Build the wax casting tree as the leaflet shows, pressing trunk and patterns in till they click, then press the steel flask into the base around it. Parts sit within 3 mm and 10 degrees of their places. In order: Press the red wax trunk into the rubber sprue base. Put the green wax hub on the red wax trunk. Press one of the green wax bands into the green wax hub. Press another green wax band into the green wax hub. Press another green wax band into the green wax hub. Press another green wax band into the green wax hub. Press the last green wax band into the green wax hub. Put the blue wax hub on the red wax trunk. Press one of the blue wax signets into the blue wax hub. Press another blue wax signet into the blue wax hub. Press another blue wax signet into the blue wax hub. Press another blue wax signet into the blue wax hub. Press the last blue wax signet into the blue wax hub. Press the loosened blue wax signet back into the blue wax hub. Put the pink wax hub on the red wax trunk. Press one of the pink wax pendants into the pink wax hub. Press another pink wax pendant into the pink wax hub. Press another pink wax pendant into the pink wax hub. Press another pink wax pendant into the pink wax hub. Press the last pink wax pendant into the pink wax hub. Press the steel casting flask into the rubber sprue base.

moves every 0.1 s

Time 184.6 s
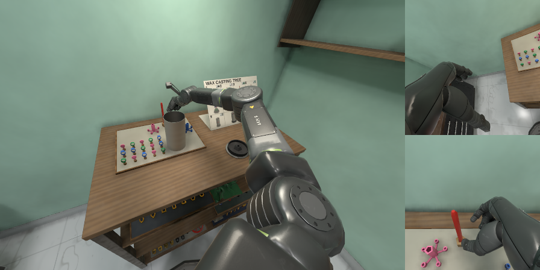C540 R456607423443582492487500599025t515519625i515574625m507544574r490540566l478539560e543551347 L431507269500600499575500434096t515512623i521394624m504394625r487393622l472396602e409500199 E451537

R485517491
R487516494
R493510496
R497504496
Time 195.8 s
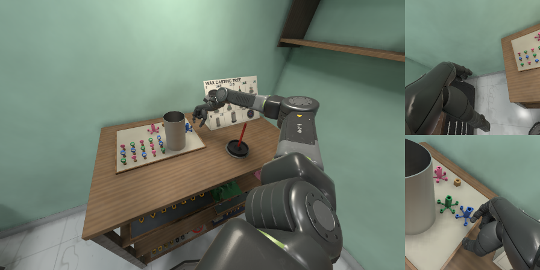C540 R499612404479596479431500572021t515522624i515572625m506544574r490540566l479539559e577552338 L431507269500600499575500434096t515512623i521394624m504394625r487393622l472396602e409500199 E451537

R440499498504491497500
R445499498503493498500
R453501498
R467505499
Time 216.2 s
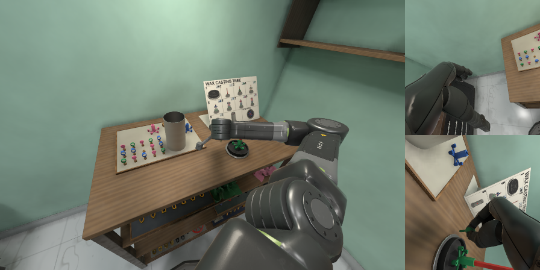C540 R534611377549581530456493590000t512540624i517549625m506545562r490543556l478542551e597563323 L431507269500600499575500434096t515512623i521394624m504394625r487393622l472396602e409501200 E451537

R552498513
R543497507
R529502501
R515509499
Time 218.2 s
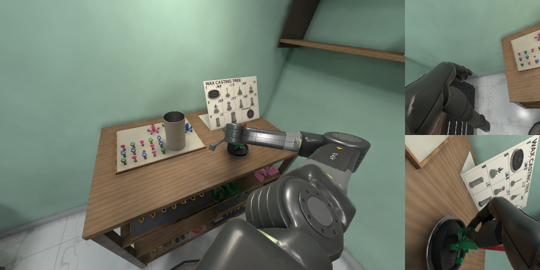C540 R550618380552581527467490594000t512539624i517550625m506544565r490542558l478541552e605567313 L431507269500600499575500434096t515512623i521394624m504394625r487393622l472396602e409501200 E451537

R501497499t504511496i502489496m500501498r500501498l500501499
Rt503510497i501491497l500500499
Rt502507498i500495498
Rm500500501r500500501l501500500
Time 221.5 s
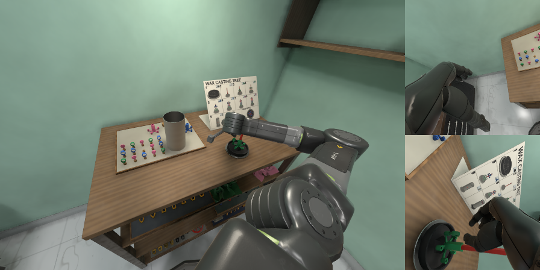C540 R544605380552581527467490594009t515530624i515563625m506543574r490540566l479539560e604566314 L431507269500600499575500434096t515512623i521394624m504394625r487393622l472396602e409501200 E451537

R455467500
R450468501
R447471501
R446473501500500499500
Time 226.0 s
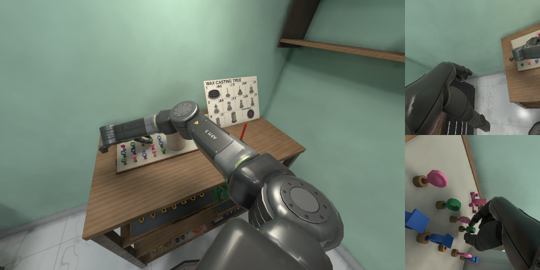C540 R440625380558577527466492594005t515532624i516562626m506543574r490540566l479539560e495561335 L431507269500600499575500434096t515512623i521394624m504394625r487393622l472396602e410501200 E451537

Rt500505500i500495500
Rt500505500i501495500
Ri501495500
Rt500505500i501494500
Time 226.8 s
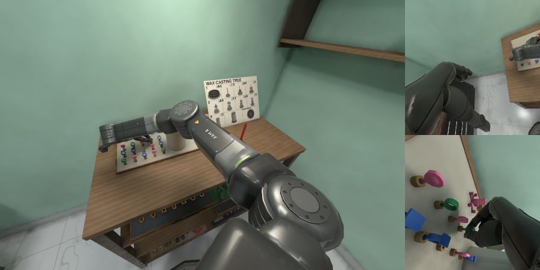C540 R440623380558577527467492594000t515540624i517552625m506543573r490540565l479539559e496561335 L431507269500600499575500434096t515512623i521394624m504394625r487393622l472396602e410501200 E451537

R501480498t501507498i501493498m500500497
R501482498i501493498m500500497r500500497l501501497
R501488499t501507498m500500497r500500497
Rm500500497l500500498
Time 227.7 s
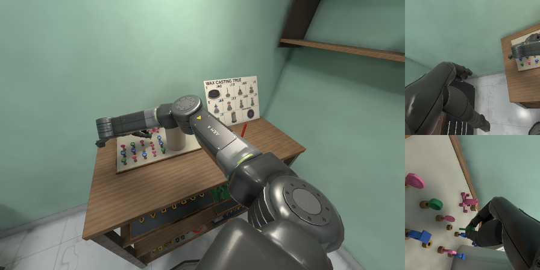C540 R440617380558577527467492594000t515540624i517552626m506544566r490541559l479540553e497557336 L431507269500600499575500434096t515512623i521394624m504394625r487393622l472396602e410501200 E451537

R504475486e503487501
R510473472e507484503
R518480459500499500500
R526489453500499499500t501508498i501492497
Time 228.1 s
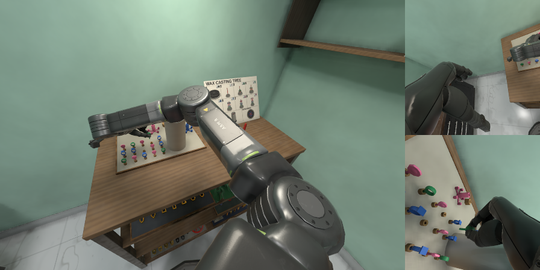C540 R444608369557577528465492593000t515540624i517552626m506545565r490542558l478541553e501550338 L431507269500600499575500434096t515512623i521394624m504394625r487393622l472396602e410501200 E451537

R534499454500498499500t501509497i502491496m500500499r500501499l500501499e518491508
R541505459t501511496i502489496r500501498e519481506
R548509468500499499500t501512496i502489496m500500498l500501498e521482506
R553512478500499499500t501513495i502487495e529489509
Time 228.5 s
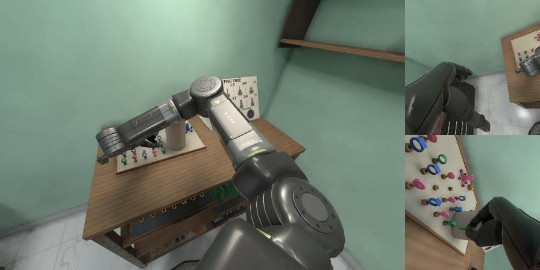C540 R460610355557576530463491592000t515541624i517551625m506545563r490542556l478542551e510544341 L431507269500600499575500434096t515512623i521394624m504394625r487393622l472396602e409501200 E451537

R557514488t502514495i502486494r500501499
R559513497499499499500
R559510504500498499500
R558508508t502510497i502491497
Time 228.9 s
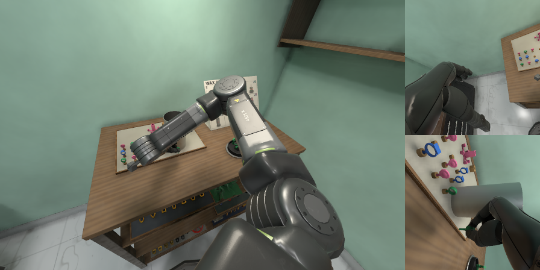C540 R480614354557576532461491592000t515541624i517551625m506545563r490543556l478542551e528544346 L431507269500600499575499434096t515512623i521394624m504394625r487393622l472396602e410501200 E451537

R557506510500498500500t501506498i501495498
R557504513m500500501r500499501l501499501
R557501514500498499500
R557499515m500500502r500499501
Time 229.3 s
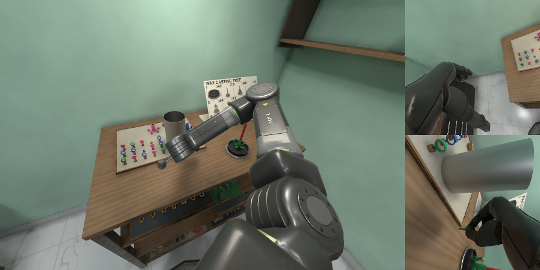C540 R505615360556576533458492590000t515541624i517552625m506545564r490542557l479541552e554547345 L431507269500600499575499434096t515512623i521394624m504394625r487393622l472396602e409501200 E451537

R556498514500498499500t501507498i501493498l500500501e576524478
R556497514500498500500t501508497i501492497e579531468
R557494514501498499500t501510497i501490496m500500499r500501499l500501500
R557492513502498499500t501511496i502489496l500501499
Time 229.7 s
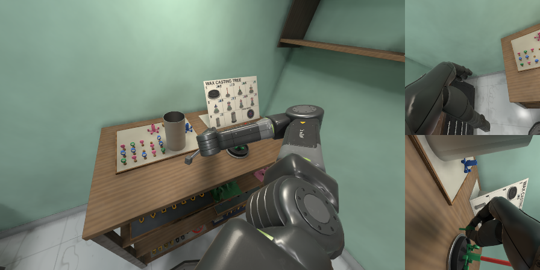C540 R526614366555576535455492589000t515541624i517551625m506545564r490543557l478542552e585558333 L431507269500600499575500434096t515512623i521394624m504394625r487393622l472396602e409501200 E451537

R556491511501498500500t502513495i502488495m500500498
R557490509501498500500t502514495i502486495
R552492507e543520444
R544495504501499499500
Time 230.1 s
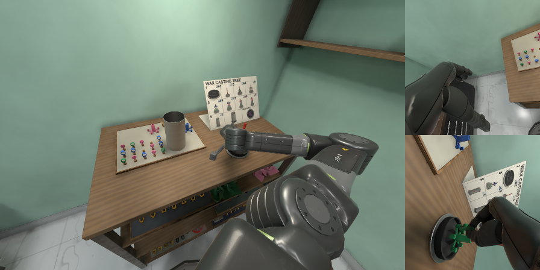C540 R547611370555575537453491588000t514541624i517551625m506545563r490543556l478542551e607566310 L431507269500600499575500434096t515512623i521394624m504394625r487393622l472396602e409501200 E451537

R529501501500499500500
R514509500
R504511499t502510497i502491497
R501507499t501507498i501495498
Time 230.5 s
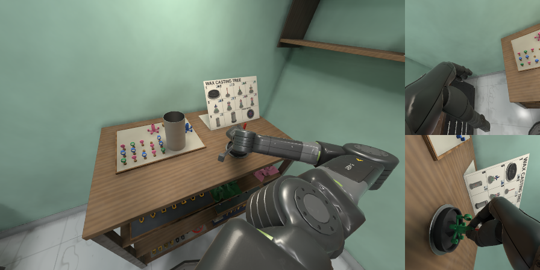C540 R553613371554575537453491588000t514540624i517551626m506545563r490543556l478542551e612568301 L431507269500600499575500434096t515512623i521394624m504394625r487393622l472396602e409501200 E451537

Ri501494498m500500501
Rm500500502r500500501l501499501
Rt502508498
hold
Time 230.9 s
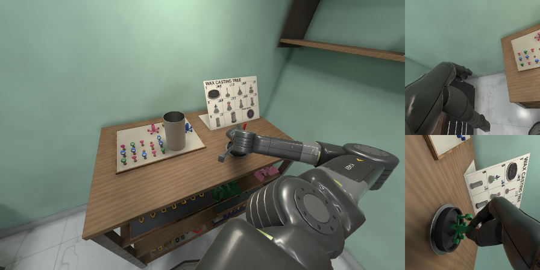C540 R553614371554575537453491588000t514540625i517552626m506545565r490543557l479541552e612568301 L431507269500600499575500434096t515512623i521394624m504394625r487393622l472396602e409501200 E451537

hold
R499500499
hold
hold
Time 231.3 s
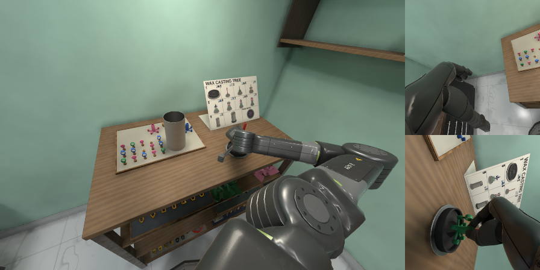C540 R552614371554575537453491588000t514540625i517552626m506545565r490543557l479541552e612568302 L431507269500600499575500434096t515512623i521394624m504394625r487393622l472396602e409501200 E451537

hold
R499501499499502499500
R497503499498504498500
R497506499
R499508499
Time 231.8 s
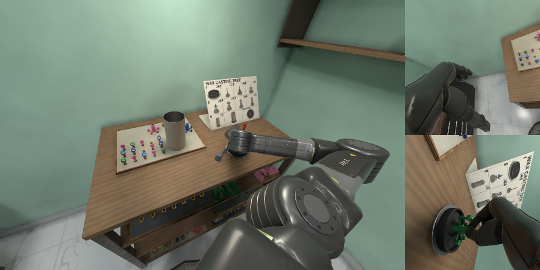C540 R552615371557575534456493589000t514540625i517552626m506545565r490543557l479541552e610567306 L431507269500600499575500434096t515512623i521394624m504394625r487393622l472396602e409501200 E451537

R501510498
R501509499
hold
Rt501509497
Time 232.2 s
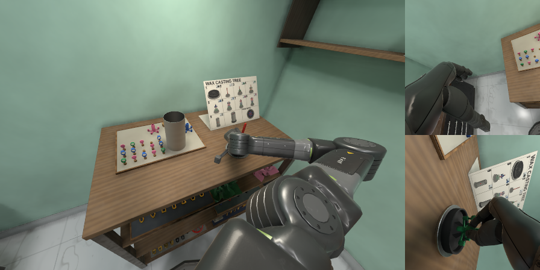C540 R552618371557575534456493589000t514540625i517552626m506545565r490543557l479541552e609567307 L431507269500600499575500434096t515512623i521394624m504394625r487393622l472396602e409501200 E451537

R502500499t502510497i502492497
R501498499t502512496i502490496m500500499r499500499l500500499
R501497499t502513495i502489495l500501499
R501498498t502514495i502487495
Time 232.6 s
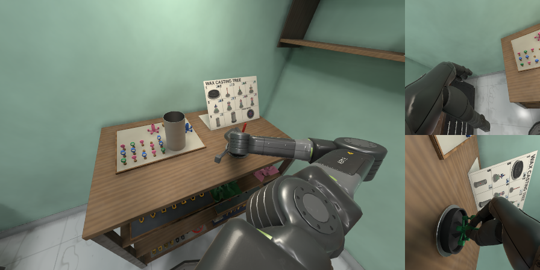C540 R552617371557575534456494589000t515541624i517552625m506545564r490543557l478541552e610567306 L431507269500600499575499434096t515512623i521394624m504394625r487393622l472396602e409501200 E451537

Rt501509497i501491497m500500499
Rt501506498i500493498
Rm500500501r500500501l500499501
hold
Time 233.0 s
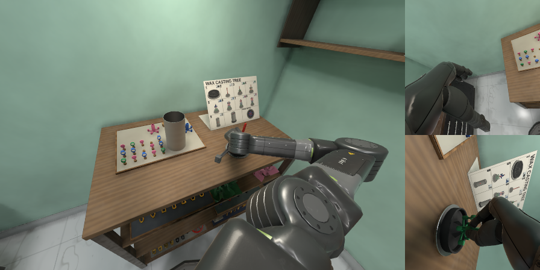C540 R552617371557575534456494589000t514540625i517552626m506545563r490543557l478542551e610567306 L431507269500600499575500434096t515512623i521394624m504394625r487393622l472396602e409501200 E451537

Ri501494498l501499501
Rt501505499i501496499l501500500
Rt500501500i500499500l500501500
Rt500499500i500501500m500500499r500500499
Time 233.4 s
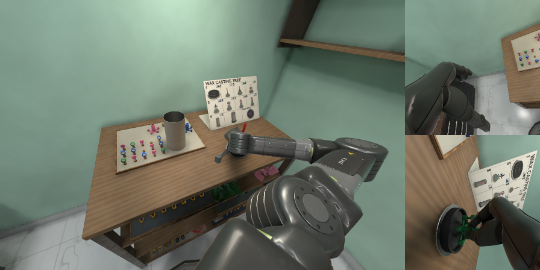C540 R552617371557575533456494589000t514539625i517552626m506545564r490543557l478541552e610567306 L431507269500600499575500434096t515512623i521394624m504394625r487393622l472396602e409501200 E451537

Ri499501500
Rt500499499i499503500
Rt500499499i499505500
Rt501495499i499511499m500499503r500500502l500499501
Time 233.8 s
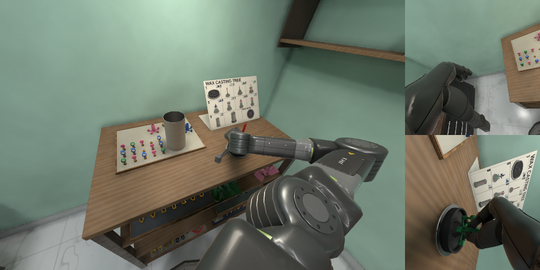C540 R552617371557575534456494589000t514536625i517551625m506545564r490543557l478542552e610567306 L431507269500600499575500434096t515512623i521394624m504394625r487393622l472396602e409501200 E451537

Rt501494499i498515499m500500506r500499504l501497503
Rt501496500i499510499m500499507r500499503l501499503
Rt501500500i500503500m500500504r501497504
R500497499m500500502r500498504l500500502
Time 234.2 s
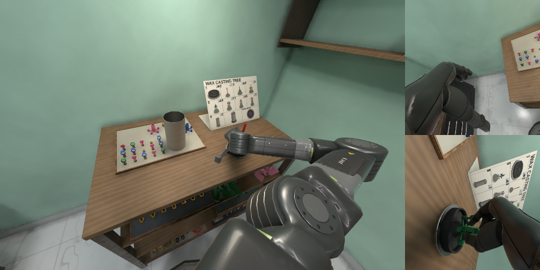C540 R552617371557575534456494589007t515531624i516563625m506544571r490540562l478540555e610567306 L431507269500600499575500434096t515512623i521394624m504394625r487393622l472396602e409501200 E451537

R500490499t500501500i500498500m500500502
R498483499m500500502r500500502l500500502
R494479500i500499500m500500502r500500502e493502510
R485480500t500497500i499503500m500500502l501500502
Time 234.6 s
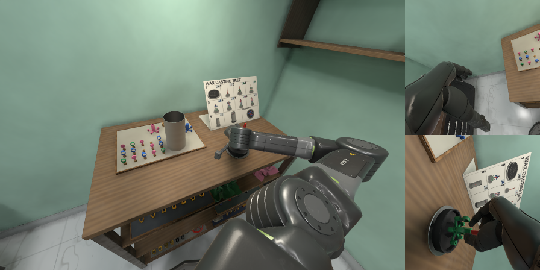C540 R550611371557575533456494589006t515532624i516562625m506544573r490539565l478540558e610567306 L431507269500600499575500434096t515512623i521394624m504394625r487393622l472396602e409501200 E451537

R470483500499500502500r500501501
R456487498497501504500r500501501
R447490494495501508500i500501500l500499501
R443494489494501511500
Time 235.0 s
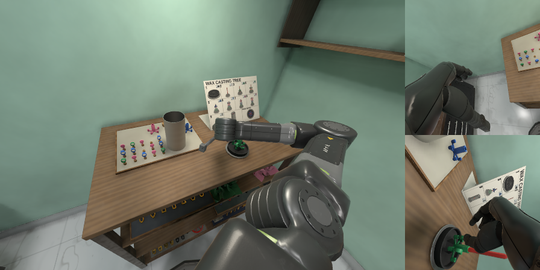C540 R533606370551581530457495590010t515529624i515565625m507544574r490540566l479539559e600563320 L431507269500600499575500434096t515512623i521394624m504394625r487393622l472396602e409501200 E451537

R444496484493502513500
R445497480492502513500
R445497478492502514500
R446498477492501514500e457480528
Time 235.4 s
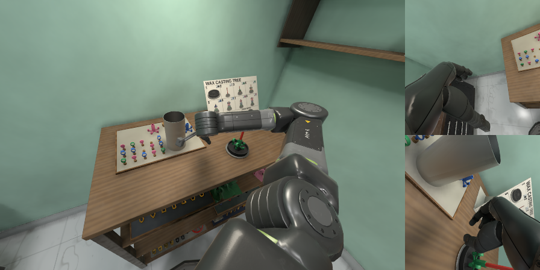C540 R511606362537591520460496592010t515529624i515565625m507544574r490540566l478539560e585556334 L431507269500600499575500434096t515512623i521394624m504394625r487393622l472396602e409501200 E451537

R446498477492501514500e456480524
R446498478493501513500e455481520
R445498479493502513500e455484519
R444499482493502514500e455489516
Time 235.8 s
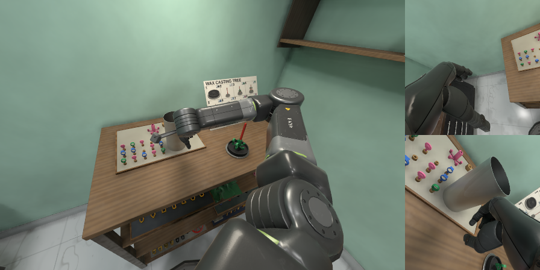C540 R488606354520597510462499593010t515529624i515565625m507544574r490540566l478539560e568549342 L431507269500600499575500434096t515512623i521394624m504394625r487393622l472396602e409501200 E451537

R443499486492502514500e457491513
R443500491493501514500e458493511
R442501497493501514500
R443502502493501514500
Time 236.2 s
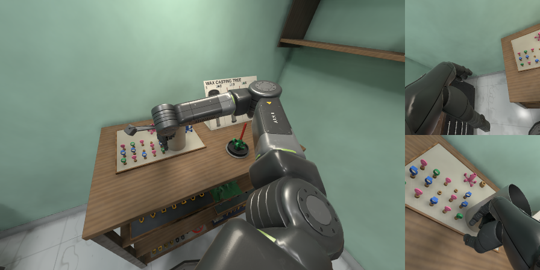C540 R465606351502600500464501593010t515529624i515565625m507544574r490540566l478539560e553546346 L431507269500600499575500434096t515512623i521394624m504394625r487393622l472396602e409501200 E451537

R444504508493502514500
R445505514494502515500e465507503
R446508520494502515500e468508502
R448509525494501515500
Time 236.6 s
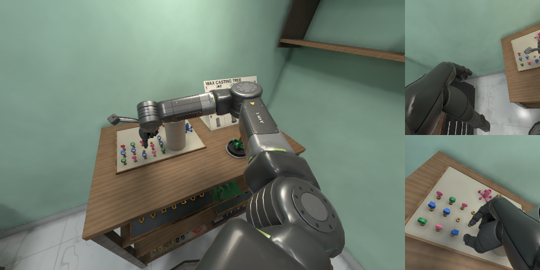C540 R442609357483598490466504594010t515529624i515565625m507544574r490540566l478539560e540548347 L431507269500600499575500434096t515512623i521394624m504394625r487393622l472396602e409501200 E451537

R451511529495501515500
R455512531495502514500
R461515531495502513500
R471515526496501511500e476516498
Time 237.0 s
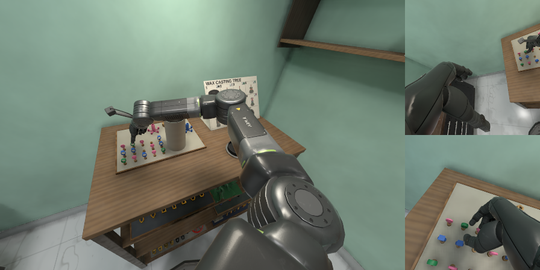C540 R424613368467593482467506594010t515529624i515565625m507544574r490540566l478539560e529554347 L431507269500600499575500434096t515512623i521394624m504394625r487393622l472396602e409501200 E451537

R484516517499501507500
R494514507500501504500
R500510501
hold
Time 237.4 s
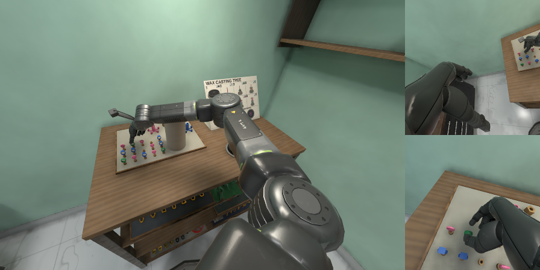C540 R421618371462591482468506594010t515529624i515565625m507544574r490540566l478539560e526557346 L431507269500600499575500434096t515512623i521394624m504394625r487393622l472396602e409501200 E451537

R501500500501500500500
hold
R501500499
R501505498
R501512497500501500500
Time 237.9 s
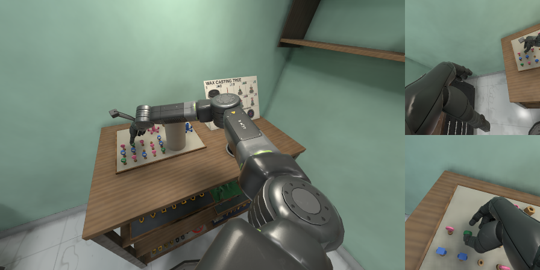C540 R421619372462591482468505595010t515529624i515565625m507544574r490540566l478539560e526558346 L431507269500600499575500434096t515512623i521394624m504394625r487393622l472396602e409501200 E451537

R501516497
R500516497
R501511498
R501505498
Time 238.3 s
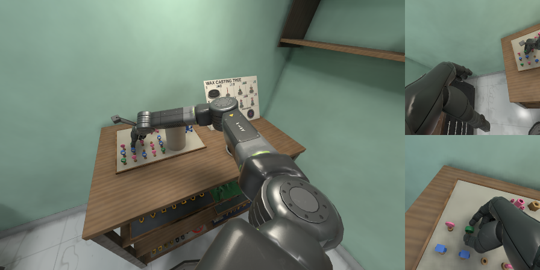C540 R421625371462591482468505595010t515529624i515565625m507544574r490540566l478539560e526561346 L431507269500600499575500434096t515512623i521394624m504394625r487393622l472396602e410501200 E451537

hold
Rt500501500
Rt500504500i500496500
hold
Rt500504500i500496500
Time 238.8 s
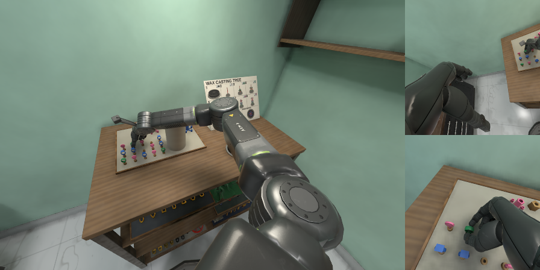C540 R422625371462591482468505595006t515532624i515562625m507544574r490540566l478539560e526561346 L431507269500600499575500434096t515512623i521394624m504394625r487393622l472396602e410501200 E451537

Rt500504500i501496500
Ri501496500
Rt500504500i501496500
Rt500504500i500496500
